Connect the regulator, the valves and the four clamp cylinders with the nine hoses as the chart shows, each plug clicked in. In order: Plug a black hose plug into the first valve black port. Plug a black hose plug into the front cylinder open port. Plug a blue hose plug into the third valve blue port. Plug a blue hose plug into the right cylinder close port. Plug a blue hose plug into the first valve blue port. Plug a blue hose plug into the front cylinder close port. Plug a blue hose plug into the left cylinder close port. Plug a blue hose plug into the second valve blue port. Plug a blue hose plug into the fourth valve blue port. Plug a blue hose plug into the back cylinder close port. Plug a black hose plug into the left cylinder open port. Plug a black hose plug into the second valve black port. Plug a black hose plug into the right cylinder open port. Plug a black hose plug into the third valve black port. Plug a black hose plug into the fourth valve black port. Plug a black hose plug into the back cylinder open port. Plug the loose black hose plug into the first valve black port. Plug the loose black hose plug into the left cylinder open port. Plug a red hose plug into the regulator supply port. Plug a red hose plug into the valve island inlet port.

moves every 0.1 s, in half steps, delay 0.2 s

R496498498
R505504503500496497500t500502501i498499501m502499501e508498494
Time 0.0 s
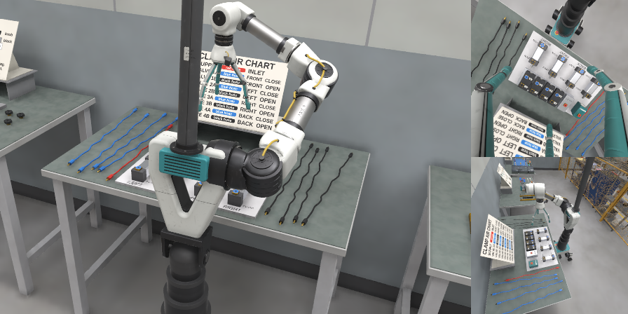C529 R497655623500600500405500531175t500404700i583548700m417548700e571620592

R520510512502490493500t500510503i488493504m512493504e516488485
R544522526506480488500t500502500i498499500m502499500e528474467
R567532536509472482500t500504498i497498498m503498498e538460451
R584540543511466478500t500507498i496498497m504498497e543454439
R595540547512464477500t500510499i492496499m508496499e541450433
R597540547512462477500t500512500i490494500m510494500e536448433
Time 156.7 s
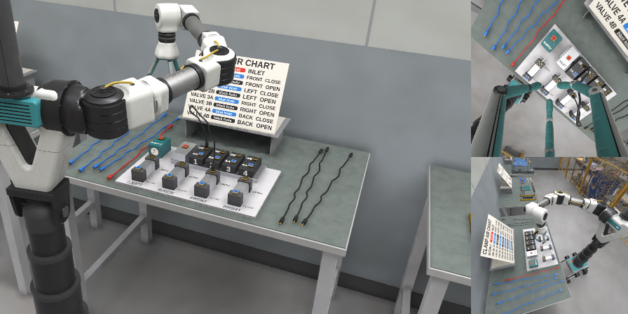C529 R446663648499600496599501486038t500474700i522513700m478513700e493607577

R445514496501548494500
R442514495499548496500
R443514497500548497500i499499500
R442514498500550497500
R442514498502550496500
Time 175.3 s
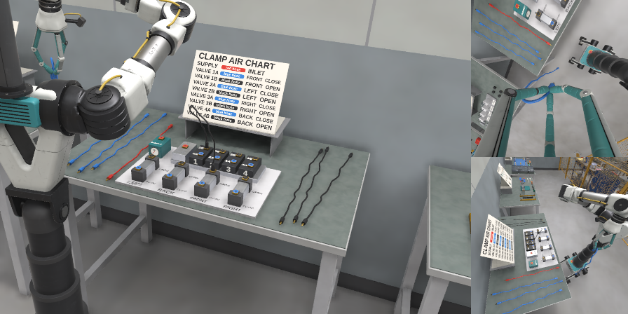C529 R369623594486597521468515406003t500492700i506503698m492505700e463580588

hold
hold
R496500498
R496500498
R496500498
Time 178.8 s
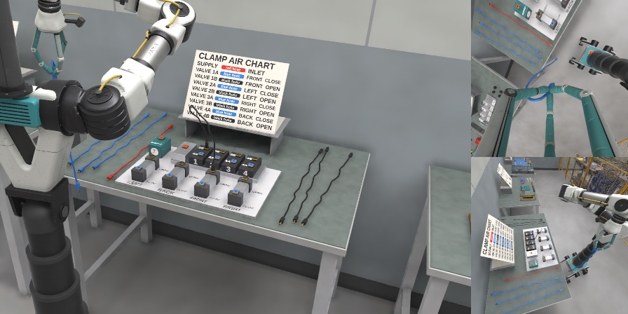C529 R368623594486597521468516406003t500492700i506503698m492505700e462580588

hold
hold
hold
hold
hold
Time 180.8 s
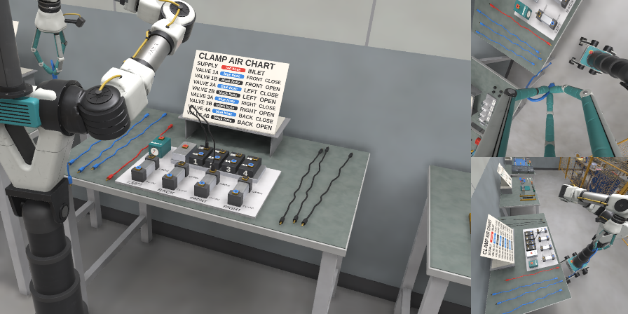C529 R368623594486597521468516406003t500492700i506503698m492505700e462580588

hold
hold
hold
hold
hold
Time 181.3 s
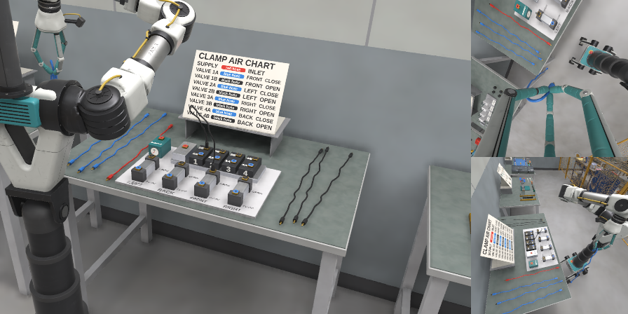C529 R368623594486597521468516406003t500492700i505503698m492505700e462580588

hold
hold
hold
hold
hold
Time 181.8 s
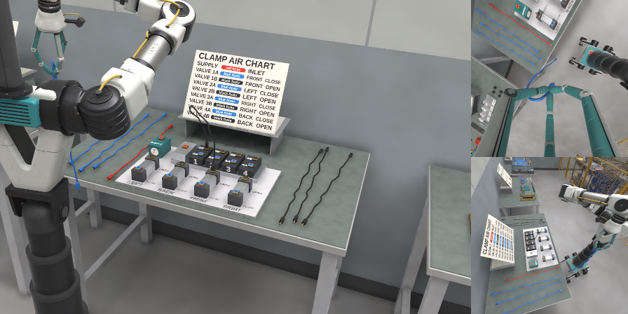C529 R368623594486597521468516406003t500492700i505503698m492505700e462580588

hold
hold
hold
hold
hold
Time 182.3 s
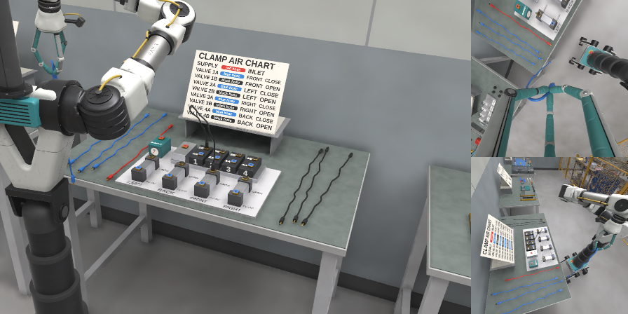C529 R368623594486597521468516406003t500492700i505503698m492505700e462580588

hold
hold
hold
hold
hold
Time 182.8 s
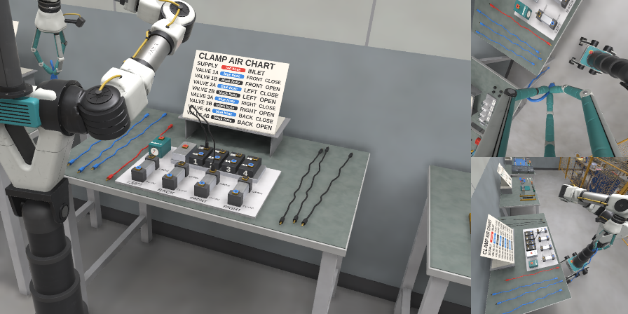C529 R368623594486597521468516406003t500492700i505503698m492505700e462580588

hold
hold
hold
hold
hold
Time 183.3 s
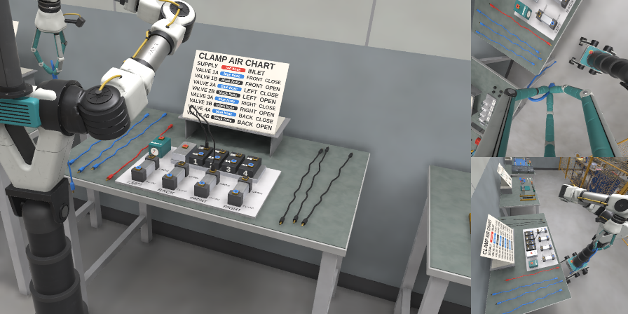C529 R368623594486597521468516406003t500492700i505503698m492505700e462580588

hold
hold
hold
hold
R509508495500492497500
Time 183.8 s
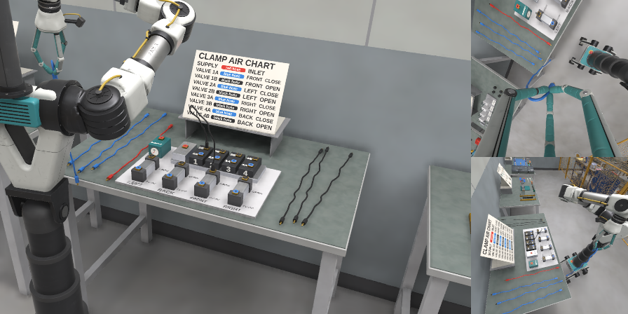C529 R368623594486597521468516406003t500492700i505503698m492505700e462580588

R525520493499484496500
R551534487499472493500
R572544481498464488500e573536479
R585552478499458486500e588530465
R592554477499454486500e591534460
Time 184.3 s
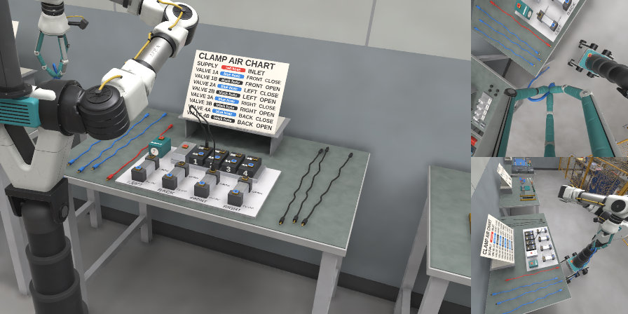C529 R371625593486597520473516405003t500492700i505503698m492505700e466583588

R593558479499454486500
R593560479497454484500
R590562478497454484500
R588562478497454484500
R583560479497454484500e577552448
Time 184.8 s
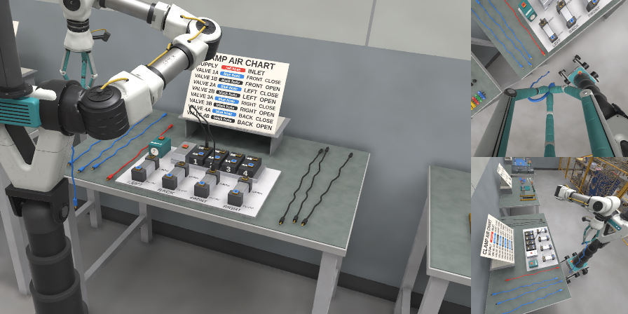C529 R391638589490598515508516402003t500492700i505503698m492505700e483591581

R585558480497454484500e578532434
R589556482499456486500e584530422
R596554482498456488500e586538410
R606552478497460490500
R614546475495462491500
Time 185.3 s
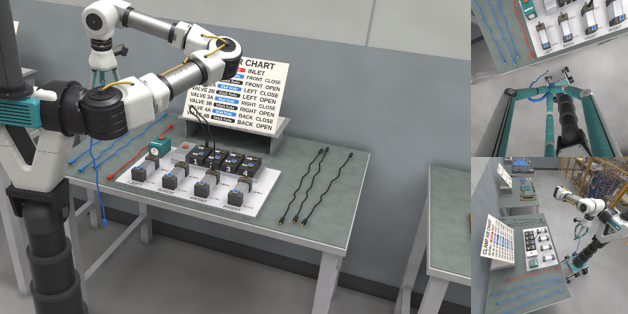C529 R410650585496599512541512410003t500492700i505503698m492505700e498600570

R619538473497466493500
R621530472496468495500
R622528476496468495500
R625528479496468495500
R625532483496468495500
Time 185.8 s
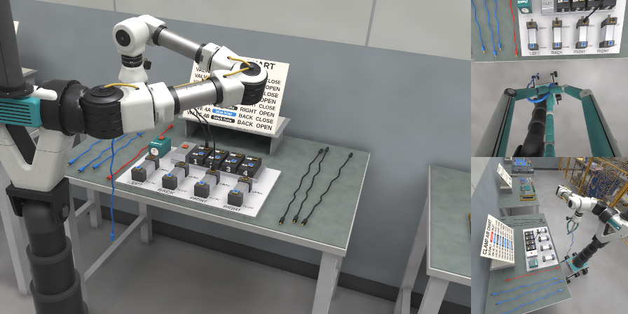C529 R432659581498600509562508422003t500492700i505503698m492505700e516610546

R628534484496470495500
R628538484496470495500
R627540485496470495500
R622538492496470495500
R617538501496474498500
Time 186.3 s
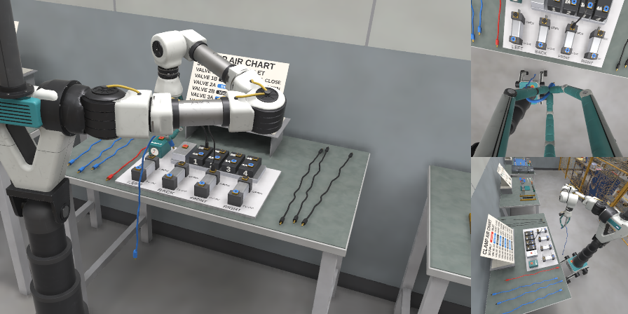C529 R461667576499600505579504439003t500492700i505503698m492505700e525615515

R612542520494478499500
R609548536494482502500
R605550554494486502500
R601548565493488503500
R590546576494492505500
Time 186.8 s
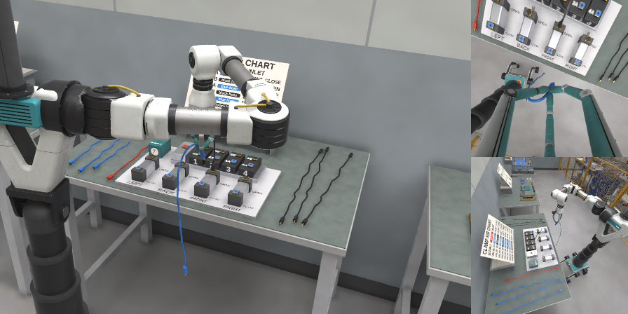C529 R486676578499600501589502454003t500492700i505503698m492505700e525616499

R580546587492498506500
R565544596493504508500e498518587
R551540605493508508500e492516602
R539536615493512508500
R530532620493514508500
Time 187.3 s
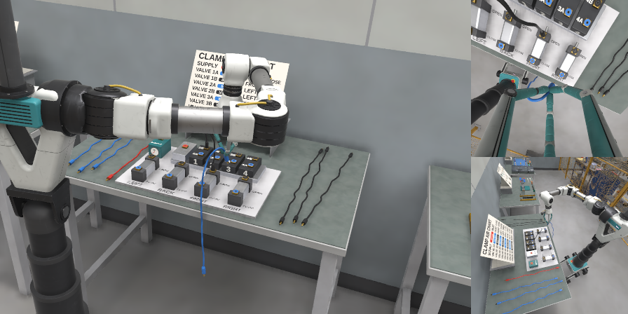C529 R505687593494600495591504458003t500492700i505503698m492505700e525619510

R523532618495516509500
R517532613495516509500
R509530603495514507500
R502528598497510505500
R499526591498508504500
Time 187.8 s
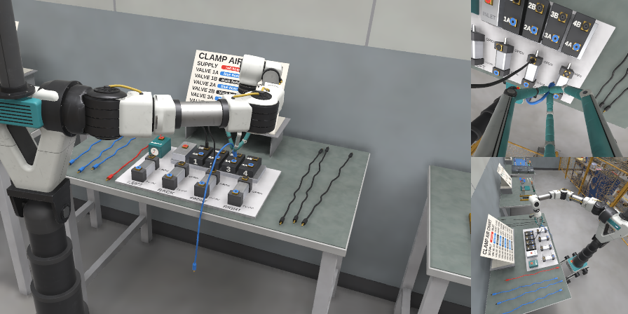C529 R511694615486599491587507450003t500492700i505503698m492505700e521623535

R498526587498508504500
R498526577
R496526568498506501500
R495526551
R494526533500504500500
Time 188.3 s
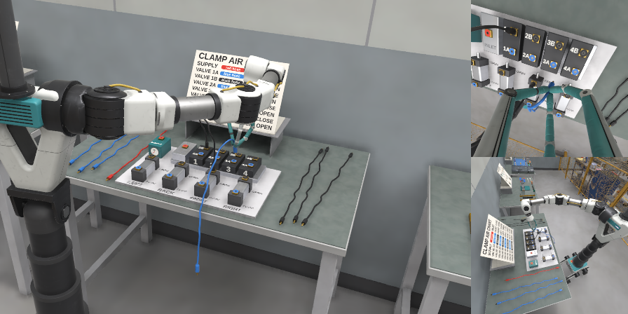C529 R512701636480597488582510444003t500492700i505503698m492505700e510627556

R497522518
R496518508
hold
hold
R497498497
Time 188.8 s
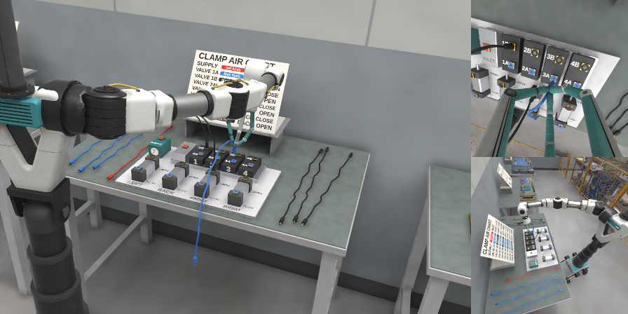C529 R512706644479597488581510442003t500492700i505503698m492505700e503629566

hold
hold
hold
hold
hold
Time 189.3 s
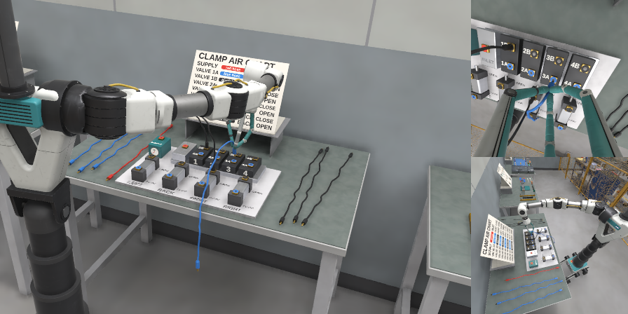C529 R512707645479597488581510442003t500492700i505503698m492505700e503629566

hold
R496492495
hold
hold
hold
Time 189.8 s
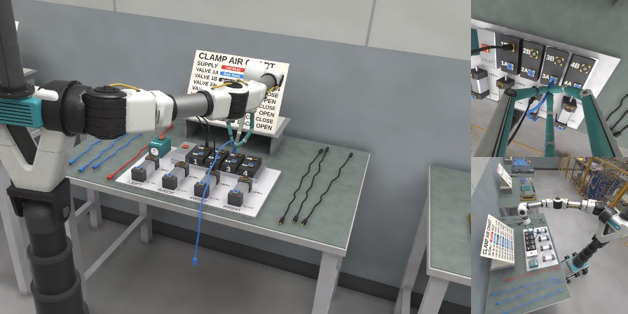C529 R512707645479597488581510442003t500492700i505503698m492506700e503629566

hold
hold
hold
hold
hold
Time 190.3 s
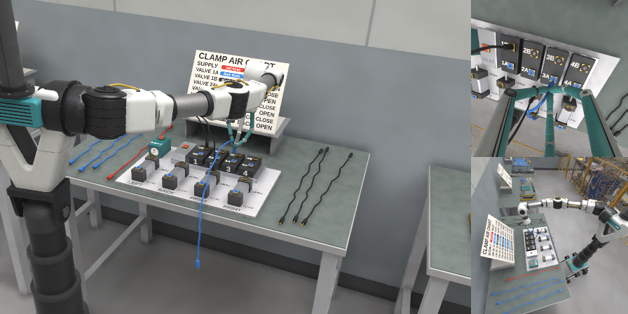C529 R512707644479597488581510442003t500492700i505503698m493506700e503629566

hold
hold
R499502498497500503500
R499508498493500503500
R497512500491500505500
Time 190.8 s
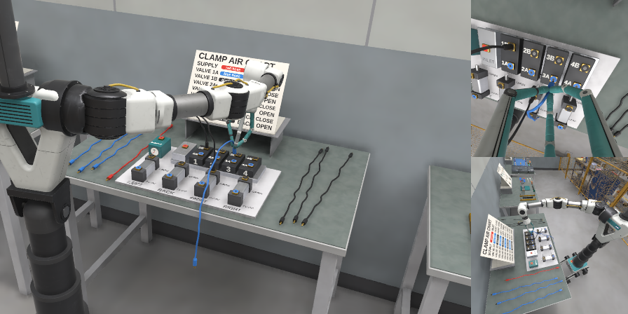C529 R512707644479597488581510442003t500492700i505503698m493506700e503629566

R496512498
R496512495496500501500
R497510493
hold
hold
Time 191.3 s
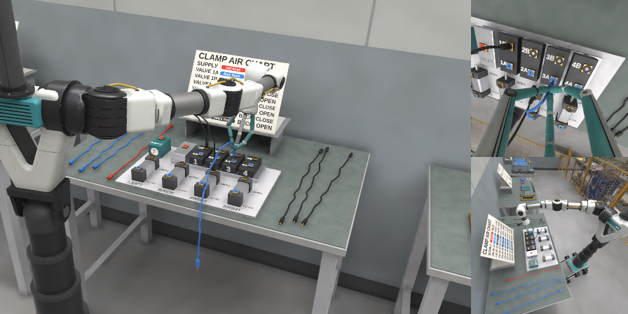C529 R512709645477596484580510441003t500492700i506503698m493506700e498630571

R495498497
hold
hold
hold
hold
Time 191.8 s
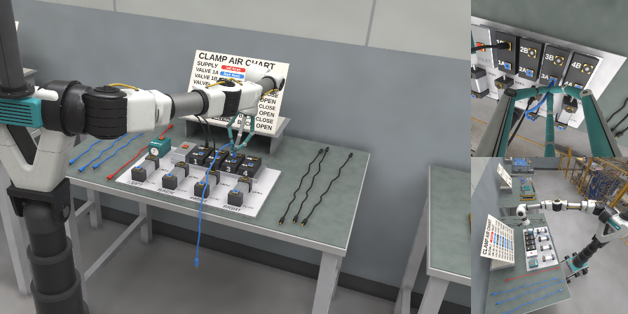C529 R512711644477596484580509441003t500492700i506503698m493506700e497631572

hold
hold
hold
hold
hold
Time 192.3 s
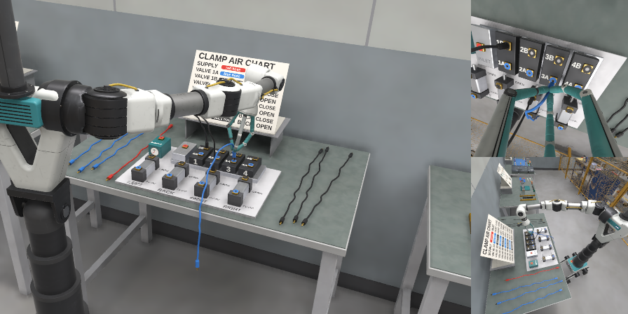C529 R512711644477596484580509441003t500492700i506503698m493506700e497631572

hold
hold
hold
hold
hold
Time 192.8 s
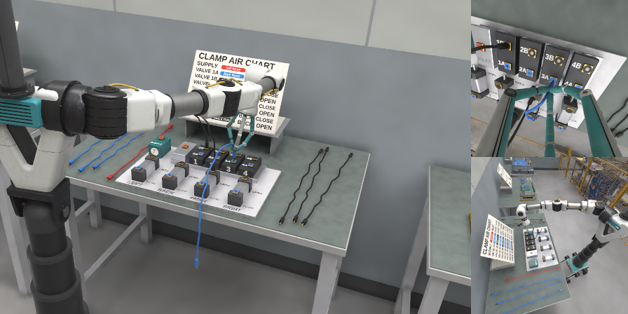C529 R512711644477596484580509441003t500492700i506503698m493506700e497631572

hold
hold
hold
hold
hold
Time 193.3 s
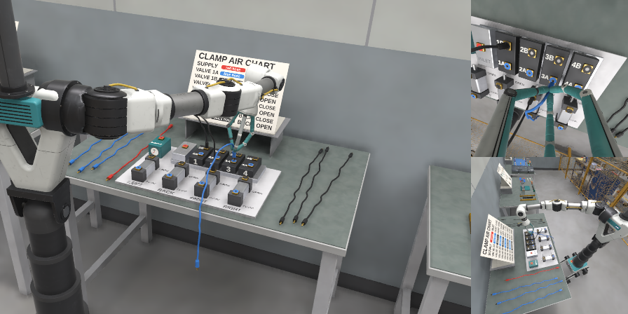C529 R512711644477596484580509441003t500492700i506503698m493506700e497631572

hold
hold
hold
hold
hold
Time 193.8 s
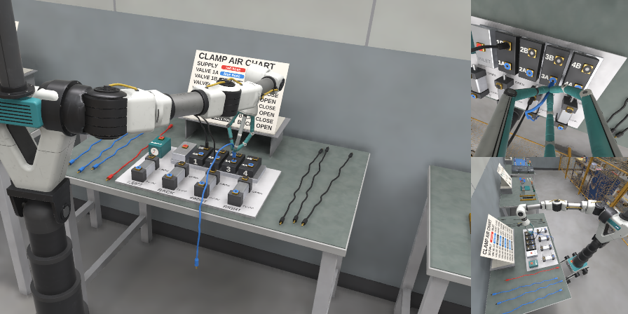C529 R512711644477596484580509441003t500492700i506503698m493506700e497631572

hold
hold
hold
hold
hold
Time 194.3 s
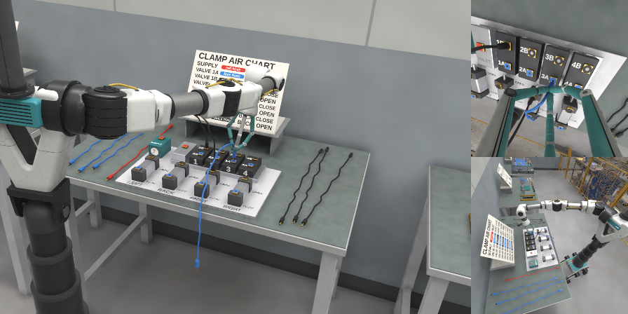C529 R512711644477596484580509441003t500492700i506503698m493506700e497631572

hold
hold
hold
hold
hold
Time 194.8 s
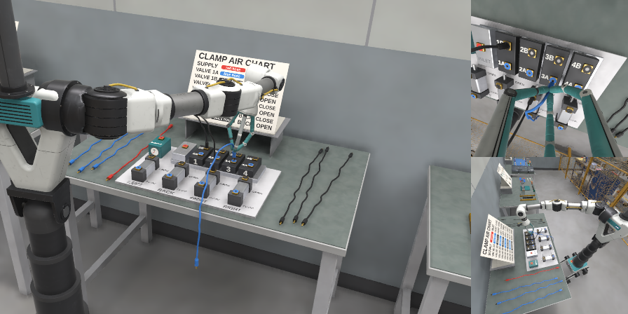C529 R512711644477596484580509441003t500492700i506503698m493506700e497631572

hold
hold
hold
hold
hold
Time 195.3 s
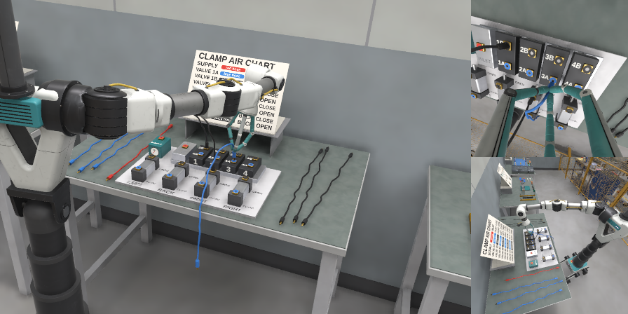C529 R512711644477596484580509441003t500492700i506503698m493506700e497631572

hold
R495498497
R493500495
R493502495
R495502497
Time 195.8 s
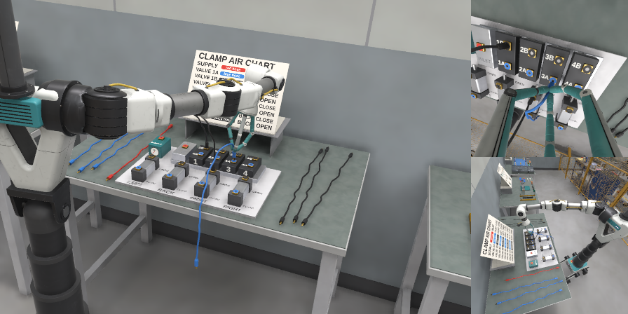C529 R512711644477596484580509441003t500492700i506503698m493506700e497631572

R496504498
R496504498
R495504497
R496504495
hold
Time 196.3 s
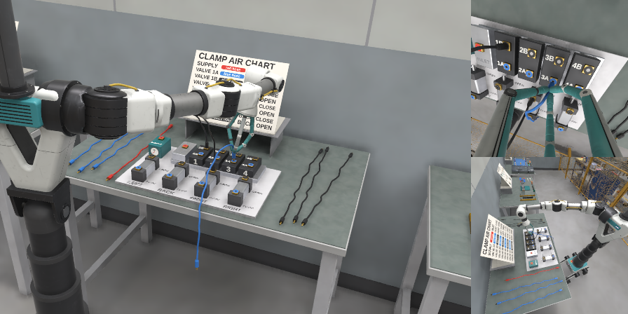C529 R512712644477596484580509441003t500492700i506503698m493506700e497631572

hold
hold
hold
hold
hold
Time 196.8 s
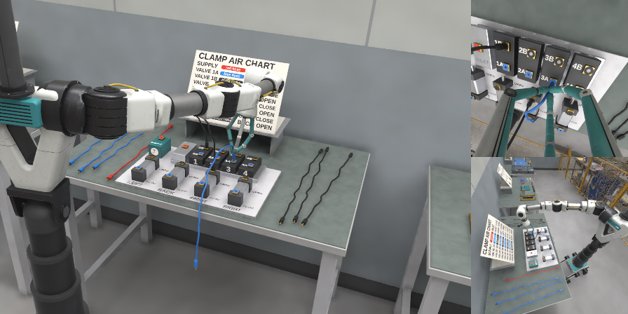C529 R511713644477596484580509441003t500492700i506503698m493506700e496632572

hold
hold
hold
hold
hold
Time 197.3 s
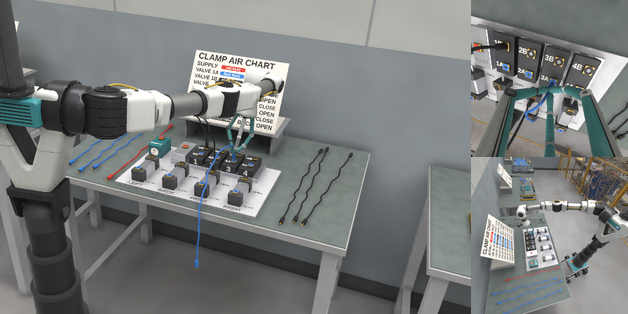C529 R511713644477596484580509441003t500492700i506503698m493506700e496632572

hold
hold
hold
hold
hold
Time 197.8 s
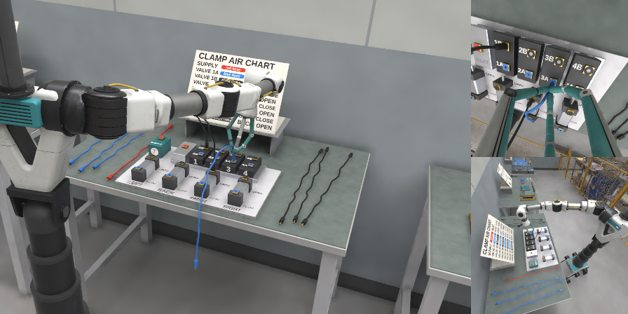C529 R511713644477596484580509441003t500492700i505503698m493506700e496632572

hold
hold
hold
hold
hold
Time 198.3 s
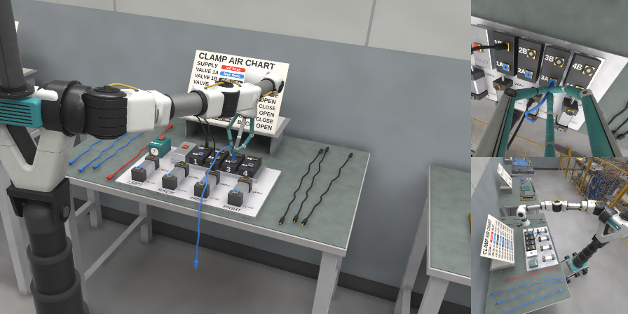C529 R511713644477596484580509441003t500492700i505503698m493506700e496632572

hold
hold
R495500497505500493500
R493500495508500488500
R492500493512500483500
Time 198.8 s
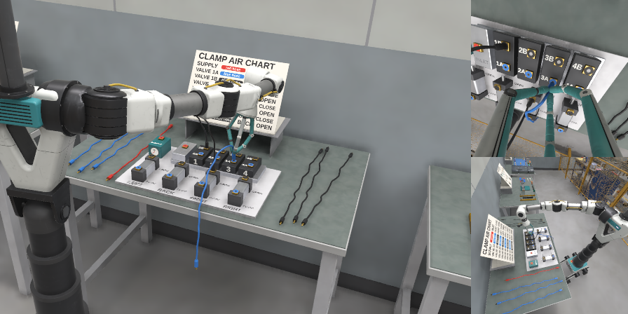C529 R511713644477596484580509441003t500492700i505503698m493506700e496632572

R492500491513500481500m509493496
R492500493515500480500
R492500493515500483500
R493504495511500488500
R496508495
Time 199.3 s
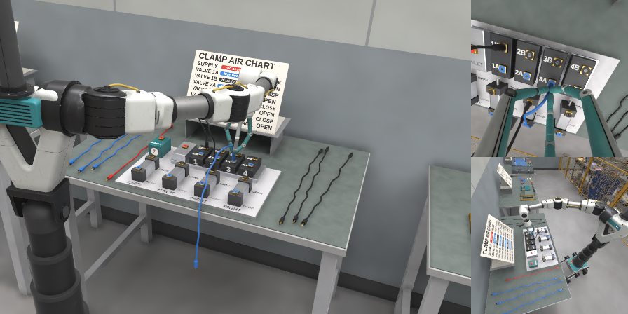C529 R511713644488599491581505442003t500492700i505503698m493506700e505631563

R496510495
R496512495
R496514495
R495516497
R496520498
